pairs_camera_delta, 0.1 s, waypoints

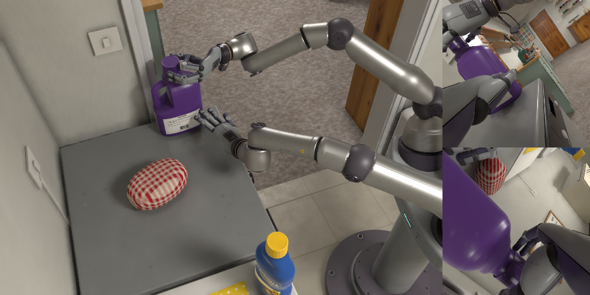R -149 -249 1357, -99 -10 -7, -3 78 -62, 73, tips 16 7 137, 27 96 138, 5 96 138, -11 30 88. L 0 -21 1504, -25 26 93, 55 83 -8, 34, tips 61 -114 82, 33 -159 105, 5 -170 111, -22 -160 106. Camera 2013, -5 -63 -78

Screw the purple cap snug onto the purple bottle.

R: position x=+0 y=+0 z=+1 rotation rx=-0.3 ry=-5.7 rz=-6.6 thumb thumb_x=+0 thumb_y=+0 thumb_z=+0 index index_x=+0 index_y=+1 index_z=+0 middle middle_x=+0 middle_y=+1 middle_z=+0 ring ring_x=+0 ring_y=+0 ring_z=+0 | L: position x=+1 y=+0 z=+0 grip=+1 thumb thumb_x=+1 thumb_y=+0 thumb_z=+0 index index_x=+0 index_y=+0 index_z=+0 middle middle_x=+0 middle_y=-1 middle_z=+0 ring ring_x=+0 ring_y=+0 ring_z=+0
